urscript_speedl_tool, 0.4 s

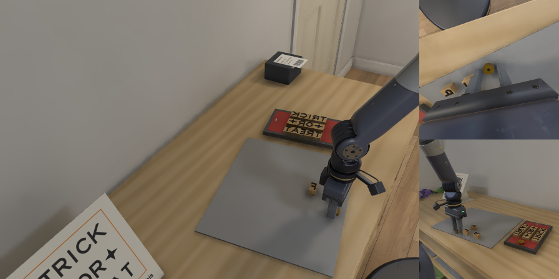R 264 729 591, 1 100 0, -55 1 -83, 35. Camera 1553, -5 63 77, 100 7 0

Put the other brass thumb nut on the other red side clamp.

speedl(in_tool([0.000, -0.001, 0.007, 0.00, -0.02, 0.02]), a=5)
rq_move(220)
